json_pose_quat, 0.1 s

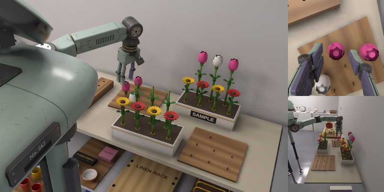R 828 22 102, 6 12 -99, 90 -44 0, 48. Base. Camera -278 -447 799, 79 27 -55, 35 -94 4
{"arm": {"position": [0.828, 0.022, 0.102], "rotation": [0.035, -0.846, -0.529, -0.057], "gripper": 0.048}, "base": [0.000, 0.000, 0.000]}

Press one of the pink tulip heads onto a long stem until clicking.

{"arm": {"position": [0.827, 0.022, 0.102], "rotation": [0.035, -0.846, -0.529, -0.059]}}
